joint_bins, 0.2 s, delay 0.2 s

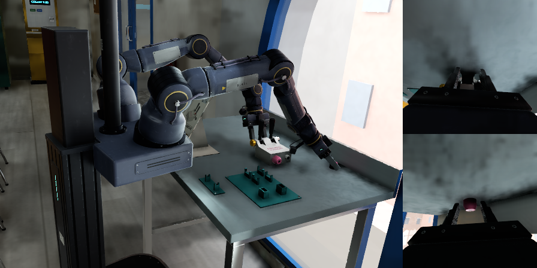R joints 13 74 3 62 -104 36 -70, 713 -367 20, 53 -46 -71, 66 75 0, 50. L joints -20 82 -12 49 20 53 85, 596 -77 35, -8 -38 -92, 98 -20 0, 46. Torso joints 589. Base. Camera -463 -1032 563, 58 74 -34, 80 -60 4

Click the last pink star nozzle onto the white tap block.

128 128 128 128 129 128 127 0 128 128 128 128 128 128 128 107 128 128 128 128
